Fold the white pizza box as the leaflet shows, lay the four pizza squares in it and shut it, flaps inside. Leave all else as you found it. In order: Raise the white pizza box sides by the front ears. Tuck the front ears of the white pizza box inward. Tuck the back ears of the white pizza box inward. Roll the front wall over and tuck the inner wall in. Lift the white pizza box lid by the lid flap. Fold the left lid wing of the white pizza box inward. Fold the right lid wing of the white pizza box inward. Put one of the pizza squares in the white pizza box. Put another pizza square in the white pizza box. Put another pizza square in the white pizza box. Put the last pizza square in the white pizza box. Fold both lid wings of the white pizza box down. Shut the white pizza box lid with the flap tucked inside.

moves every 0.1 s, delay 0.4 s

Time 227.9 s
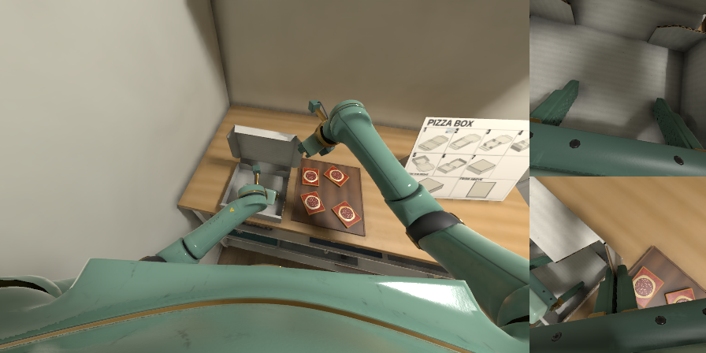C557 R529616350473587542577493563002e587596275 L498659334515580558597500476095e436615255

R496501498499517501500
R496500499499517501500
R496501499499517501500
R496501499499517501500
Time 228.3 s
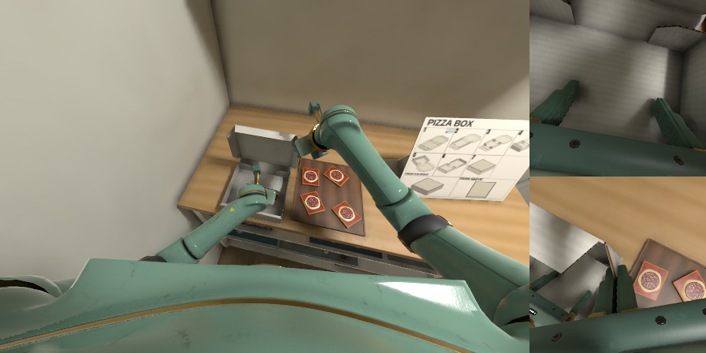C557 R528616349482586548590495543002e583599274 L498659334515580558597500475095e436615255

R495501499499517501500
R495500500499517501500
R496500500499517501500
R496500501500517501500
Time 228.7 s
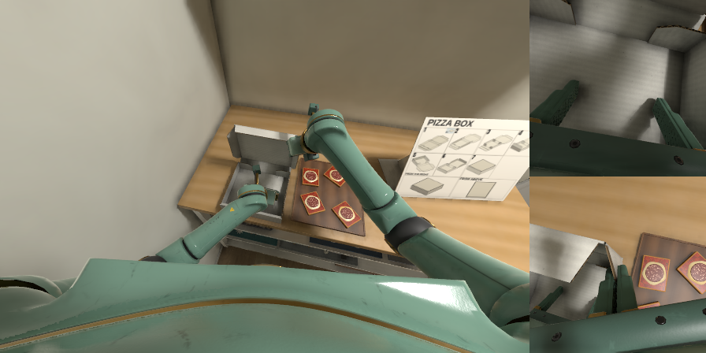C557 R526616348493586551598497519002e576601274 L498659334515580558597500475095e436615255

R495500501500517501500
R495500501500517501500
R495500501500517501500
R495500501500517501500
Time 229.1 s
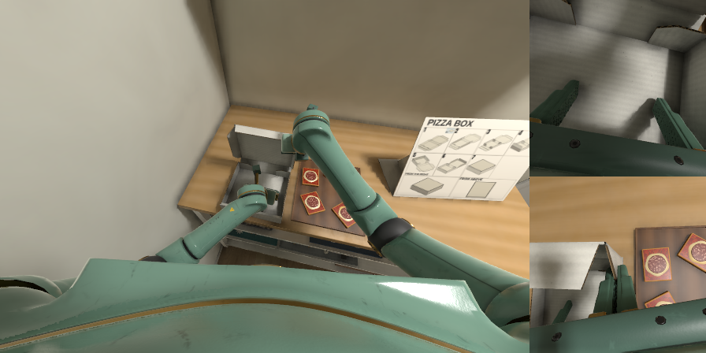C557 R525616348504586551600498495002e567603274 L498659334515580558597500475095e436615255

R496500501500517501500
R496500501500516501500
R496500502499516501500
R497500502499514501500
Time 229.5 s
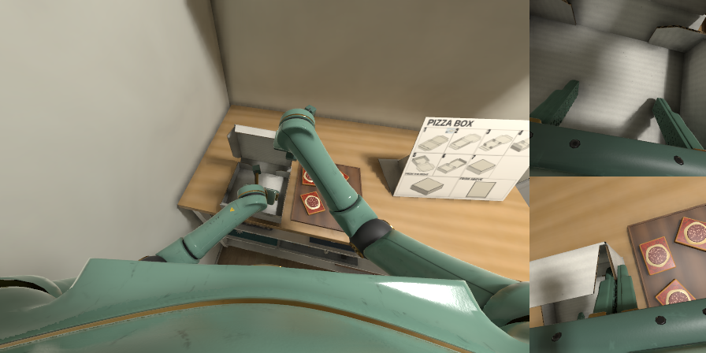C557 R523616348515586549595500470002e557604274 L498659334515580558597500475095e436615255

R497500501499511501500
R498500501500507500500
hold
hold
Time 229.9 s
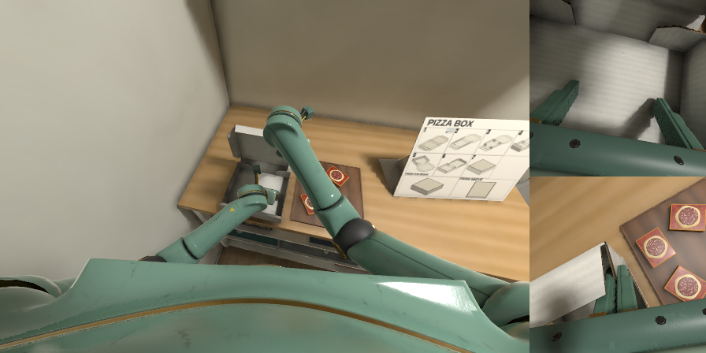C557 R521616349525586545586502449002e547603273 L498659334515580558597500475095e436615255

hold
hold
hold
hold
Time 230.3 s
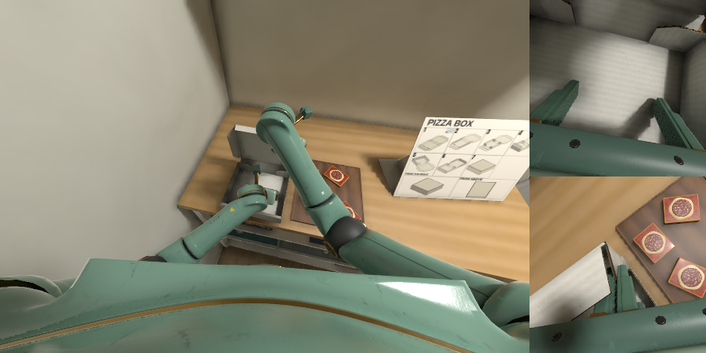C557 R520616349529586543580503440002e542601274 L498659334515580558597500475095e436615255

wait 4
R500500499499496500500e506501501
R501500498499492499500
R502500498499488499500
R502500498499486499500
R503500498499484499500
R504500498499483498500e525502501
R505500499499482498500
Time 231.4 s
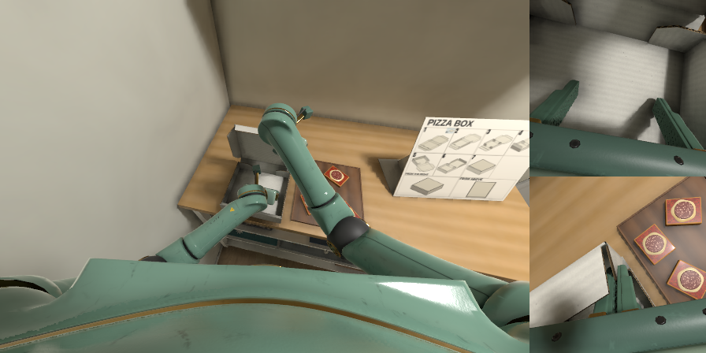C557 R521616349527586544583503445002e545602274 L498659334515580558597500475095e436615255

R505500499499482499500
R505501499499483499500
R505501500499483498500
R504500500499483498500
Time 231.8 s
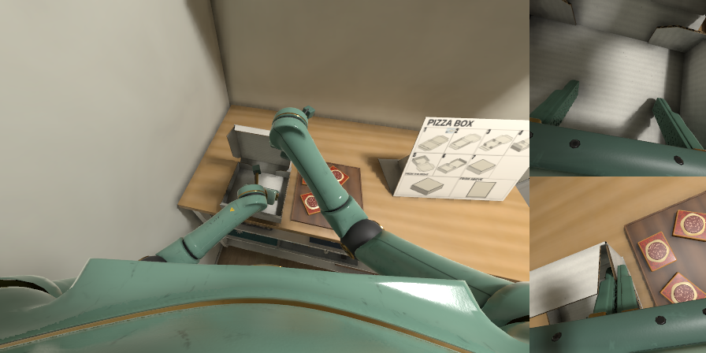C557 R522616348517585549594501465002e554604273 L498659335515580558597500476095e436615255

R504500500499483498500
R504500500499483499500
R504500500499484499500
R504500501499485499500
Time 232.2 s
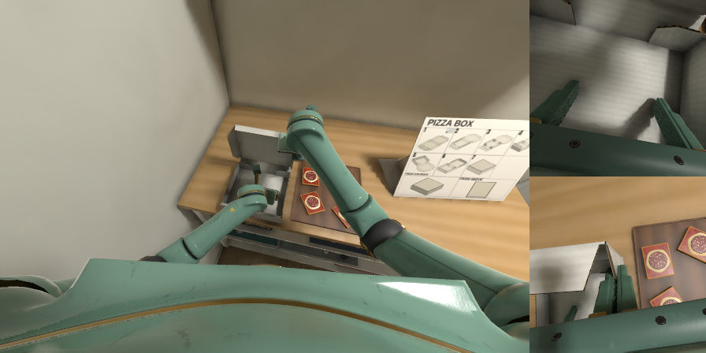C557 R524616348506586551600499491002e565603274 L498659335515580558597500476095e436615255

R503500501499486499500
R502500501499489499500
R501499500500492499514
R501499500500496500512
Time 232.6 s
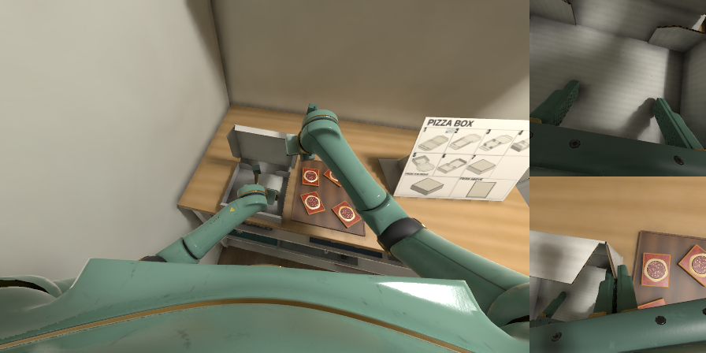C557 R526616348494586551599497516002e574602274 L498659334514580558597500476095e436615255

hold
hold
R500500500499500499510
R501497498
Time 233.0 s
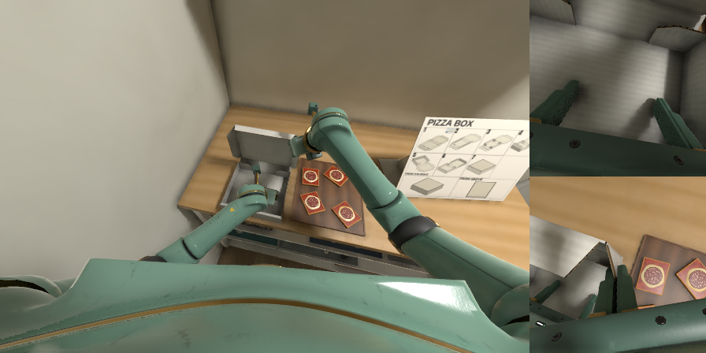C557 R527616348487586549594495532002e579600274 L497659335514580558597500476095e436615255

R501493496500500500504
R502487493
R503483490500500500504e505496502
R504479489
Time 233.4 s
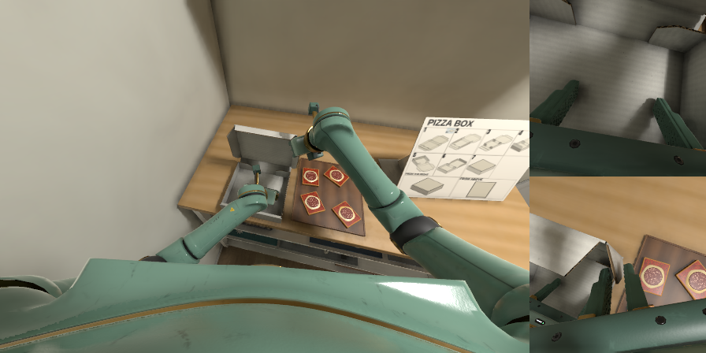C557 R527616348487586548594495534024e579600275 L498659335514580558597500476095e436615255

R504478488500500500504
R502481490
R501486492
R500492496
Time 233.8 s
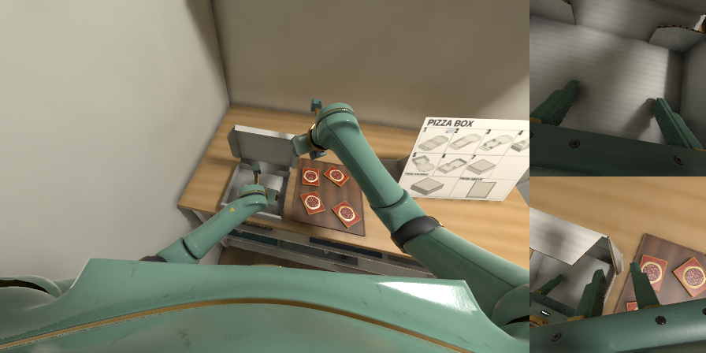C557 R528611345487586549594495534032e581599275 L498659335514580558597500476095e436615255

hold
hold
hold
R500500500
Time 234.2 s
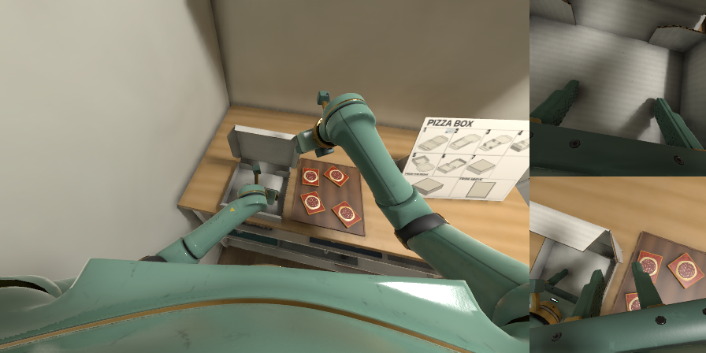C557 R529604341487586549594495534036e582598276 L498659335514580558597500476095e436615255

hold
Re514489507
Re527477513
Re531469515
Re528467514
Re525465513
